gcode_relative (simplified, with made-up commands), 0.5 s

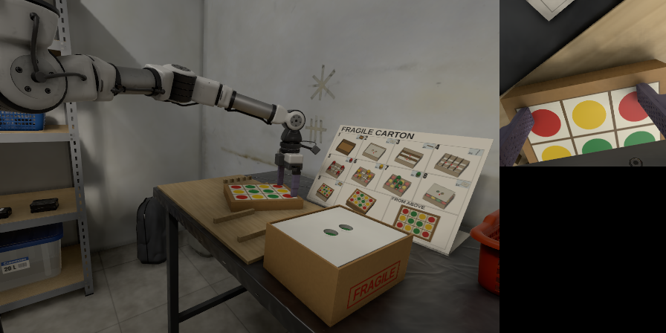R 885 34 53, 0 0 -100, -36 -93 0, 110. Base. Camera 300 -547 302, 58 79 -22, 81 -58 6

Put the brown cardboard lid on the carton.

G91 G1 X-25.3 Y9.4 Z0.0
